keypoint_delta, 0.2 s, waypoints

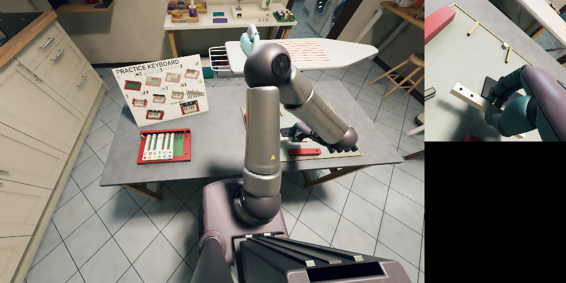R 390 587 356, 0 100 4, -2 -4 100, 8, tips 15 36 124, 24 58 125, 6 59 125, -10 43 56, -22 42 51. Base. Head -4 60. Camera 666, 0 87 50, 100 0 0

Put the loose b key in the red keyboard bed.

R448489500499500505505501490t501514495i499493498m500493497r500500500l500500500 B500500500
